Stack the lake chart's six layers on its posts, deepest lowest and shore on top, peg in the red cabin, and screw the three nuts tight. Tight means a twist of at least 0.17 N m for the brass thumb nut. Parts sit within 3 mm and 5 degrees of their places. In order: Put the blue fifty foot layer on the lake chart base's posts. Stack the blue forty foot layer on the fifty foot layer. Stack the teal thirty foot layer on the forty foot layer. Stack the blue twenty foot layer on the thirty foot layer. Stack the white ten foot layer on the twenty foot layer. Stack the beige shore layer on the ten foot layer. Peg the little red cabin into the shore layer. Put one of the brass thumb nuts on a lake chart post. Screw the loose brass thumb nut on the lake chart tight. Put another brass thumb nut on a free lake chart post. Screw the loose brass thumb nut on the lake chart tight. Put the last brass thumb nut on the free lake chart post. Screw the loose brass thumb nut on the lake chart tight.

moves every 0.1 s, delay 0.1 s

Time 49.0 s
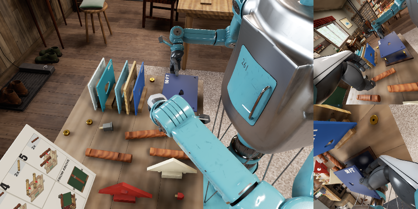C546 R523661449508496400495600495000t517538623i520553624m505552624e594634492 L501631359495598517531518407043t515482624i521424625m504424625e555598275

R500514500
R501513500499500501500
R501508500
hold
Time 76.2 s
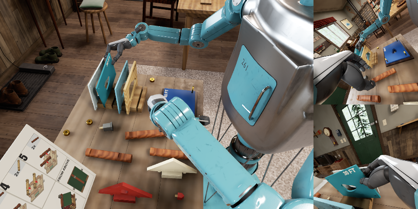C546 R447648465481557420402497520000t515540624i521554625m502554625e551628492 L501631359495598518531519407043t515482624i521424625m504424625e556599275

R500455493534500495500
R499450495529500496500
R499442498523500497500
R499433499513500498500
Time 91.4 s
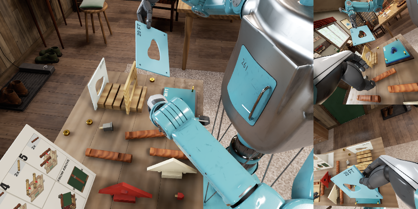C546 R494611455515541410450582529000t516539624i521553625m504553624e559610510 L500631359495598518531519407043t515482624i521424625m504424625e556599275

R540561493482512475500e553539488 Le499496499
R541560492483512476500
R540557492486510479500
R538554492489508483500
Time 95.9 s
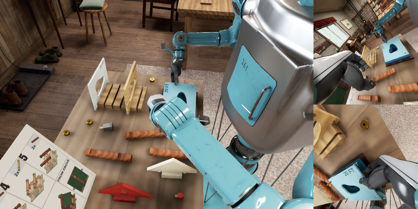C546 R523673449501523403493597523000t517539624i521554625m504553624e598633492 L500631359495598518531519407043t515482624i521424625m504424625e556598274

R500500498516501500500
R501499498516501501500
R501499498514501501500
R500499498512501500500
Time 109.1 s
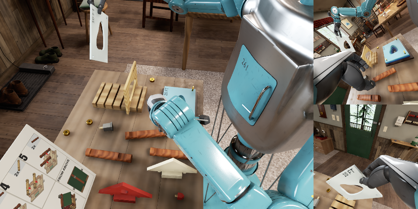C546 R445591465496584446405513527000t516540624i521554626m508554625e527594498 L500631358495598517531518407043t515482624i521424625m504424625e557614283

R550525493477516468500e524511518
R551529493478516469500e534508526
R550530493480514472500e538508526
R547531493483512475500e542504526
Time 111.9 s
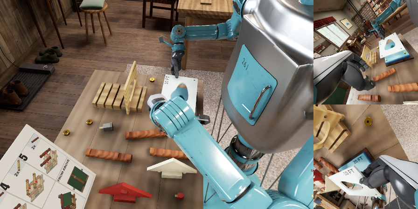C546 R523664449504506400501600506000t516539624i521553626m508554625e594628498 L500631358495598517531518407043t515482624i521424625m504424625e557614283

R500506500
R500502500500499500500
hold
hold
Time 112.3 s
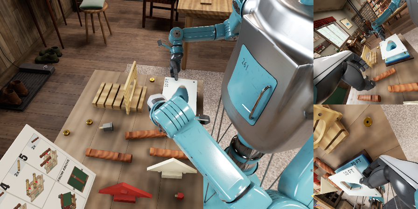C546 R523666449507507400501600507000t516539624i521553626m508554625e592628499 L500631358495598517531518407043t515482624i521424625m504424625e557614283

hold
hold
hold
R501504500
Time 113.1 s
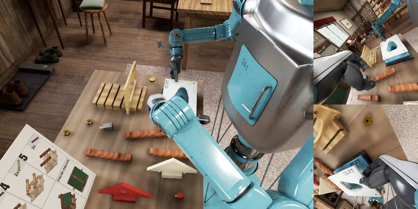C546 R523669449507507400502600507000t516539624i521553626m508554625e592629498 L500631358495598517531518407043t515482624i521424625m504424625e557614283

R500502500
hold
hold
hold
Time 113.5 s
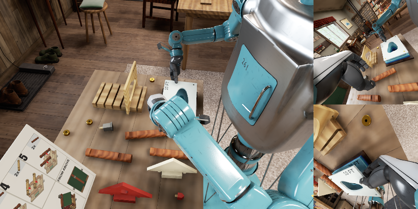C546 R523670449507507401502600508000t516539624i521553626m508554625e592629498 L500631358495598517531518407043t515482624i521424625m504424625e557614283

hold
hold
R500502500501500500500
R500504500503500501500
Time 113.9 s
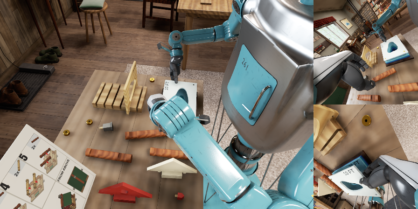C546 R523670449507508401502600508000t516539624i521553626m508554625e592629498 L500631358495598517531518407043t515482624i521424625m504424625e557614283

R500503500508500501500
R500502500513500501500
R499500500515500501500
R499499499515499501500
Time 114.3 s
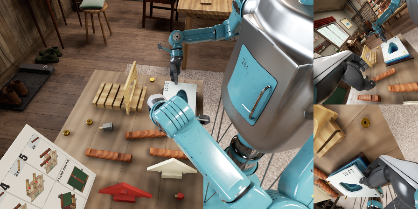C546 R523672449506525403501597525000t516540624i521554626m508554626e592627500 L500631358495598517531518407043t515482624i521424625m504424625e557614283

R500499499516499501500
R501499499516499501500
R501499498515500501500
R500498498513500501500
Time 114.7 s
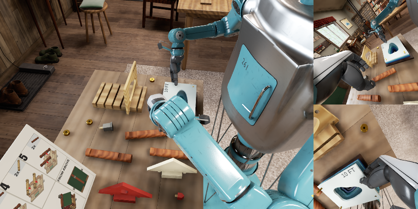C546 R523672449507544411499590544000t516541624i521555626m508555626e590625503 L500631358495598517531518407043t515482624i521424625m504424625e557614283

R499499499508500501500
hold
R500500500
hold
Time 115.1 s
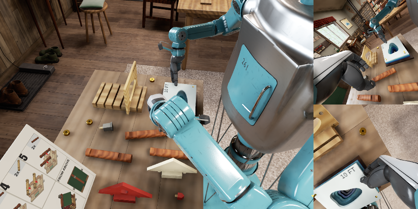C546 R523672448507552415499585552000t516544622i521553626m508554626e588624503 L500631358495598517531518407043t515482624i521424625m504424625e557614283

Rt504525487i498480490m498489494
R500500501t501509496i499492497m499496498
R501500502t500499500i500499500m500499500
R501500507t500499500i499500500m500500499
R502500513t500499500i500500499m500500499
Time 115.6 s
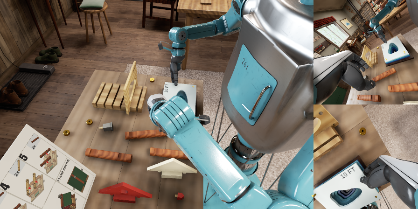C546 R523672449507552415498585552000t516541623i521557627m508557627e589624504 L500631358495598517531518407043t515482624i521424625m504424625e557614283

R502498518t500501499i500500499m500501499
R502494521t500498499i500504499m500504499
R498488524500499505500t499495500i500505499m500504499
R492483526500498511500t499494501i500504499m498503499
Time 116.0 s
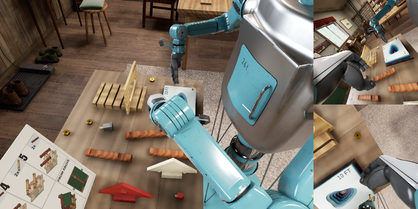C546 R523669459505553415496585552006t516538623i521559626m508560626e593620506 L500631358495598517531518407043t515482624i521424625m504424625e557614283

R483485520499496519500i500501500
R474489513499495525500t499497501m497500500
R470492510499494528500
R470492509499494529500
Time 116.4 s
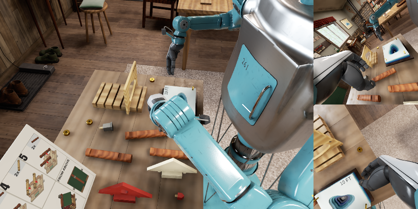C546 R515664465496552415469580551012t515534624i521561626m505561625e598621504 L500631358495598517531518407043t515482624i521424625m504424625e557614283

R470492509498495530500
R469492509498495530500
R469494508498495529500
R469495507499495529500
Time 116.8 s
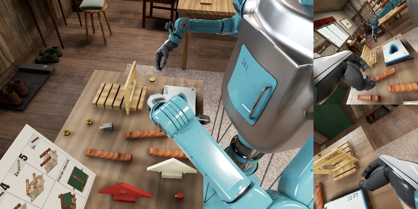C546 R501661469482545413433559545012t515534624i521560626m504561625e600627497 L500631358495598517531518407043t515482624i521424625m504424625e557614283

R469498505499495529500
R469500502498495529500
R468504500498495529500
R469506498499495528500
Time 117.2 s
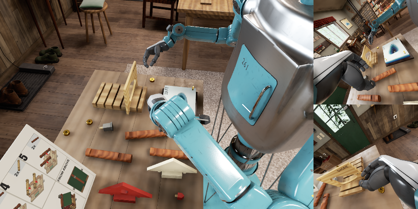C546 R485660471471531409409521536012t515534624i521560626m504561625e591637488 L500631358495598517531518407043t515482624i521424625m504424625e557614283

R474506497500496523500
R480505497500497518500
R489503498500498510500
hold
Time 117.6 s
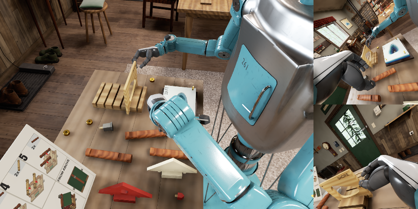C546 R477662470469522408405497532012t515534624i521560626m504561625e579643479 L500631358495598517531518407043t515482624i521424625m504424625e557614283

R500501500501500501500
hold
R500500500
hold
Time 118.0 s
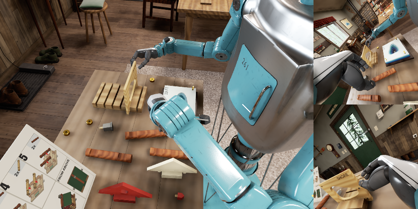C546 R476662470468522408405495531012t515534624i521560626m504561625e579643479 L500631358495598517531518407043t515482624i521424625m504424625e557614283

hold
R499500491500500499500
R497499481
R497500479
R498500483499500500500
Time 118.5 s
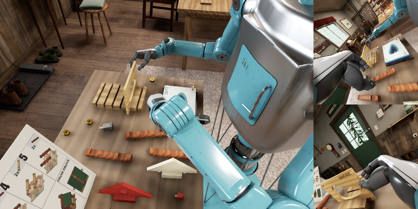C546 R475662465469523408405496531012t515534624i521560626m504561625e580644477 L500631358495598517531518407043t515482624i521424625m504424625e557614283

R499500490
hold
hold
R500500500
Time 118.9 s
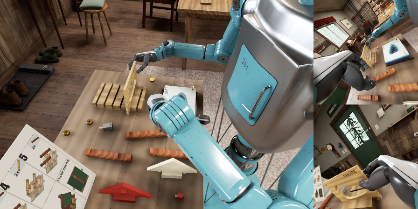C546 R475662461469522408405497531012t515534624i521560626m504561625e580645475 L500631358495598517531518407043t515482624i521424625m504424625e557614283

Rt500502500i500497500m500497500
R499500500500498499500t500504500i500494500m500495500
R499500500500496499500
R499500501500496499500t500504500i500494500m500495500
R499500500500496499500t501506498i499495498m500498499
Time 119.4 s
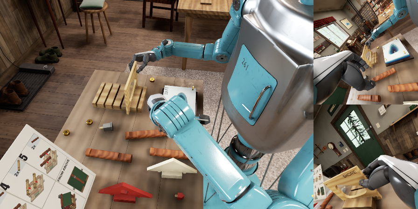C546 R475662461473522406404498527007t515535625i521556626m504557626e578644477 L500631358495598517531518407043t515482624i521424625m504424625e557614283

R499500500500495499500t503521491i499486493m500494496
R499501500500496499500t505534482i498478488m500490493
R499500500t505537480i498476487m500488493
R499500501501499500500
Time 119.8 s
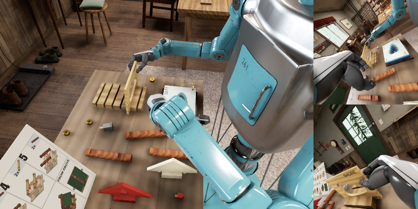C546 R475662461478522405403499522003t515538623i521555625m504556624e576643479 L500631358495598517531518407043t515482624i521424625m504424625e557614283

Rt505535481
R500500500
Rt507534481
hold
hold
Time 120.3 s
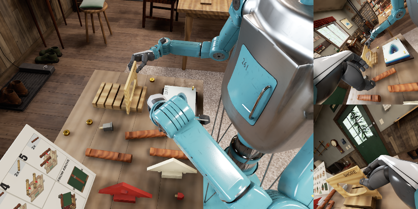C546 R475662461478523405402499522003t515538623i521555625m503556624e576643479 L500631358495598517531518407043t515482624i521424625m504424625e557614283

hold
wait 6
R500485500509500498500
R500469499519500497500
R500458498527499496500e508476540
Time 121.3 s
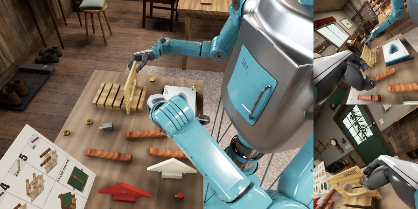C546 R474658461479532408402498522003t516538623i521555625m503556624e578640485 L500631358495598517531518407043t515482624i521424625m504424625e557614283

R500453496531499496500e498469544
R499454495533500496500e487466541
R499457495532500495500e476465534
R499454496529500496500
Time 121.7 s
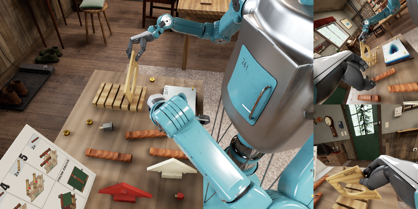C546 R474640460483572432402495519002t516538623i521555625m503555624e574626502 L500631358495598517531518407043t515482624i521424625m504424625e557614283

R500451497524500496500
R504449498511502493500
R509452499497506488500
R516476498486511479500
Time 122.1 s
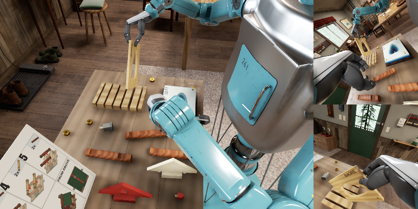C546 R476620460490588453402500521002t517538623i521555625m503555624e560610511 L500631358495598517531518407043t515482624i521424625m504424625e557614283

R522503497480514472500
R525517496477516469500
R527520496477517468500
R531525496477517467500
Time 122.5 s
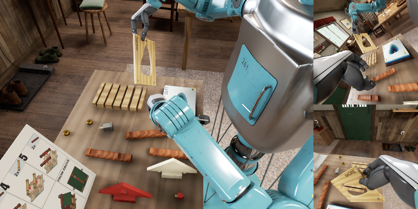C546 R488621457511566426422552535002t517538623i521555625m503554623e561613509 L500631358495598517531518407043t515482624i521424625m504424625e557614283

R534532494477516468500
R538539493477516468500
R541543492478516468500
R542543492480515470500
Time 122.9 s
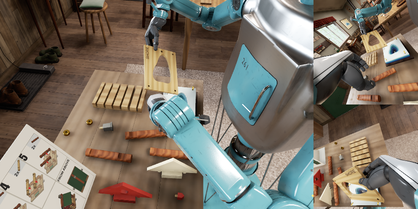C546 R502634454514534407459587526002t518538623i521555625m503554623e575625503 L500631358495598517531518407043t515482624i521424625m504424625e557614283

R542541492482513474500
R538537492486510480500
R532534492491507487500
R520532495495503493500
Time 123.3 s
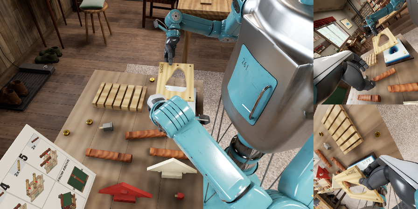C546 R520651449502506400497600506002t518537624i521555625m503554623e593631495 L500631358495598517531518407043t515482624i521424625m504424625e557614283

R509528498498501497500
R502517499
hold
hold
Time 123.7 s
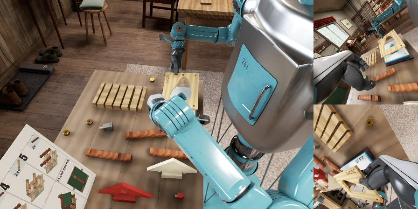C546 R522659449502504400500600504002t518537624i521555625m503554623e595633493 L500631358495598517531518407043t515482624i521424625m504424625e557614283

hold
hold
hold
hold
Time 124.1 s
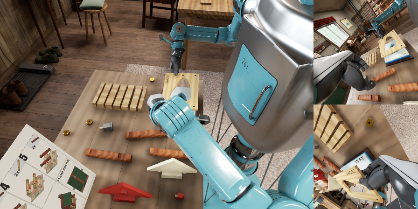C546 R522659449502504400500600504002t518537624i521555625m503554623e595633493 L500631358495598517531518407043t515482624i521424625m504424625e557614283

R500507500499501503500
R500514500498501507500
R500516500498501508500
R499514500499501507500
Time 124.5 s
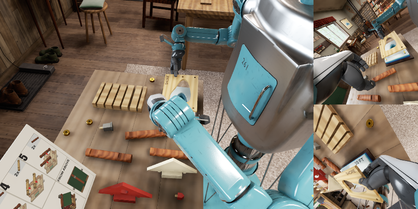C546 R522663449500503400493600503002t518537624i521555625m503554623e597634490 L500631358495598517531518407043t515482624i521424625m504424625e557614283

R500509500499501504500
hold
R500500500
hold
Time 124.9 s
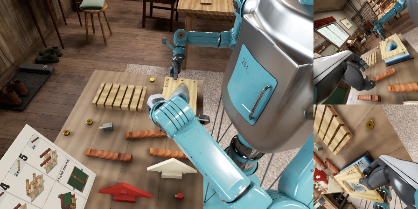C546 R522666449499502400488599502002t518537624i521555625m503554623e598635488 L500631358495598517531518407043t515482624i521424625m504424625e557614283

hold
hold
hold
R500503500500499501500
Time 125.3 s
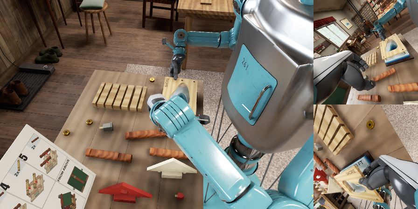C546 R522666449499502400488599502002t518537624i521555625m503554623e598635488 L500631358495598517531518407043t515482624i521424625m504424625e557614283

R500507500
R500508500
R500508500
R500505500
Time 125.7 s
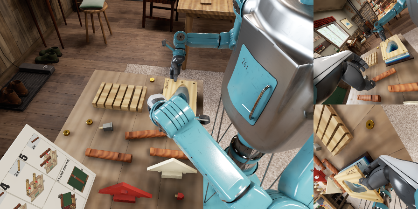C546 R522669449500502400487599502002t518537624i521555625m503554623e598635488 L500631358495598517531518407043t515482624i521424625m504424625e557614283

hold
hold
hold
hold
hold
